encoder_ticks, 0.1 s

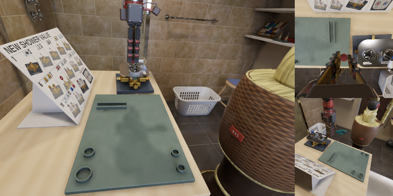R joints 29 15 30 86 1 48 -29, 546 -286 207, 0 1 -100, -2 -100 -1, 22. Torso joints 258. Camera 631 310 372, -23 -83 -51, -97 22 8
2382,2224,2392,3026,2055,2597,1721,22,258

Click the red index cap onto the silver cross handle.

2431,2242,2382,3003,2049,2610,1678,16,258
